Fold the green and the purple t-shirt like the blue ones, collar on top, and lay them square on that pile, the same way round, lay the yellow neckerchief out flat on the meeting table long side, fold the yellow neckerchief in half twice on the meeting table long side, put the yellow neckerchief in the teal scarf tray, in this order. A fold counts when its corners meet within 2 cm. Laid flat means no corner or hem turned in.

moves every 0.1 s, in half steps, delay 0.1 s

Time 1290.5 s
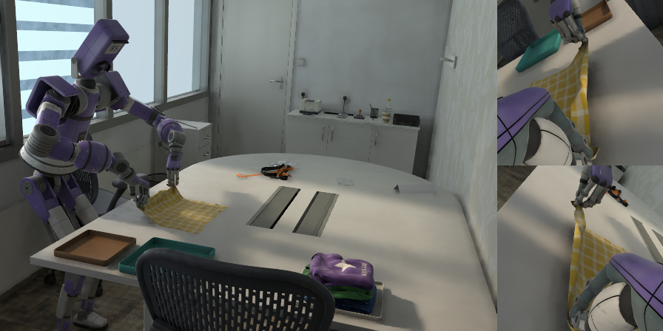C515 R394674738501600500558499582000t516552621i521558625m504546623r487548622e325599678 L416673815500600499493501600000t514458625i521448626m504451626r488453621e378611900

R472520505500472500500 L470522508500526500500
R472520505500474500500 L473522508500526500500
R475518504500478500500 L478518507500522500500
R480514503500484500500t502518490 L482514504500516500500
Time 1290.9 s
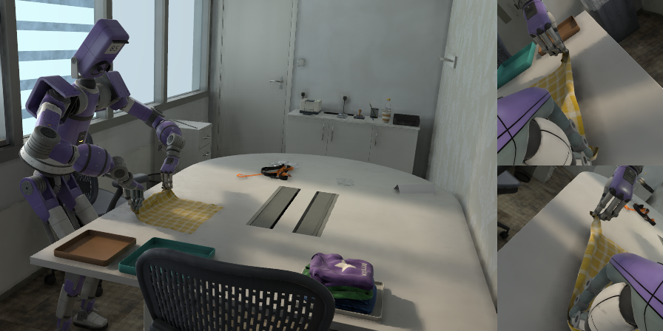C515 R388678739501600500540500592000t516552621i521559625m504545623r487548622e325601679 L410678816500600500514500599000t514457624i521449626m504450626r488453621e378612900

R489506502499492502500 L490508503500508500500
R497502500
R500500500500498500500
R501500498
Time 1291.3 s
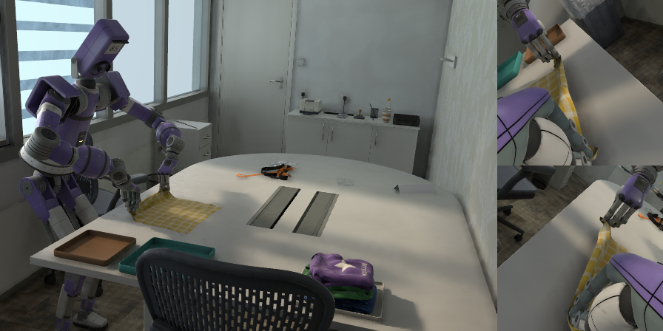C515 R385681740500600500531500595000t516552621i521559625m504545623r487548622e325602679 L407681817500600499524500597000t514457624i521449626m504450626r488453621e377613899

hold
R500500500
hold
R494506501 L494504501
R489512502 L489510502
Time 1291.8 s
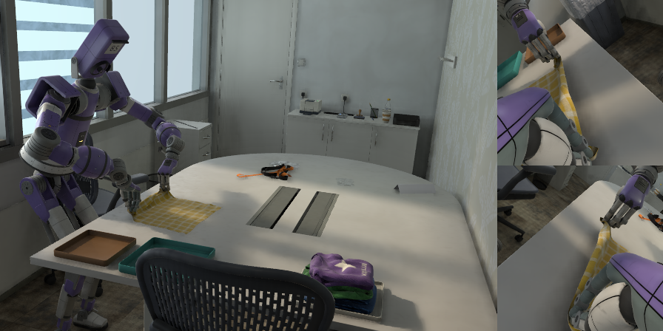C515 R385681740500600500530500595000t516552621i521559625m504545623r487548622e325602679 L407681817500600500524500597000t514457624i521449626m504450626r488453622e377613899

R482516502e497498498 L482514504
R478518504 L478518504
R476518503 L475518504
R476516503 L477516505
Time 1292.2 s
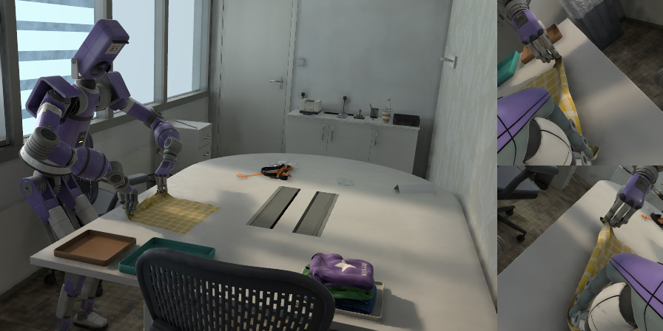C515 R381684741500600500530500595000t516552621i521559625m504545623r487548622e324602679 L403683818500600500523500597000t514457624i521449626m504450626r488453621e376613900

R479512505 L480510503e497492505
R484508506 L485506504
R492504501 L492504504
hold
